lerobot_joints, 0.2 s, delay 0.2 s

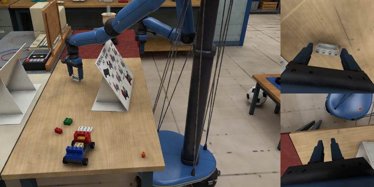R joints 8 -21 132 1 -111 -31, 295 -243 114, 0 2 -100, -39 92 1, 23. L joints -13 45 29 0 -75 -100, 644 79 36, 0 -1 -100, 92 -39 0, 80. Torso joints 764. Base. Camera -81 1423 737, 19 -85 -49, -97 -23 1
{"right_j1.pos": 8.1, "right_j2.pos": -20.7, "right_j3.pos": 132.2, "right_j4.pos": 1.0, "right_j5.pos": -111.4, "right_j6.pos": -30.9, "right_grip.pos": 25, "left_j1.pos": -13.4, "left_j2.pos": 45.3, "left_j3.pos": 29.3, "left_j4.pos": 0.4, "left_j5.pos": -74.8, "left_j6.pos": -99.5, "left_grip.pos": 85, "t1.pos": 764.2, "forward.pos": 0.0, "left.pos": 0.0, "turn_left.pos": 0.0}

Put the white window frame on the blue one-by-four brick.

{"right_j1.pos": 8.1, "right_j2.pos": -20.7, "right_j3.pos": 132.2, "right_j4.pos": 1.0, "right_j5.pos": -111.4, "right_j6.pos": -30.9, "right_grip.pos": 25, "left_j1.pos": -13.4, "left_j2.pos": 45.5, "left_j3.pos": 28.9, "left_j4.pos": 0.4, "left_j5.pos": -74.6, "left_j6.pos": -99.6, "left_grip.pos": 43, "t1.pos": 764.2, "forward.pos": 0.0, "left.pos": -0.1, "turn_left.pos": 0.0}
